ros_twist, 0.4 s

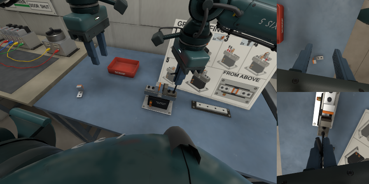R 396 -25 1024, 1 0 -100, 92 39 1, 5. L 366 231 1085, 0 0 -100, -100 0 0, 42. Base. Head 17 50. Camera 103 23 1279, 62 19 -76, 29 -96 0

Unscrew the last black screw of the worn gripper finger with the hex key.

right_twist: {linear: {x: -0.004, y: -0.005, z: 0.000}, angular: {x: 0.00, y: 0.01, z: 2.16}}
right_gripper: {position: 0.000}
left_twist: {linear: {x: 0.000, y: 0.000, z: 0.000}, angular: {x: 0.00, y: 0.00, z: 0.00}}
left_gripper: {position: 0.042}
cmd_vel: {linear: {x: 0.000, y: 0.000}, angular: {z: 0.000}}
head: {pan: 0.00, tilt: 0.00}
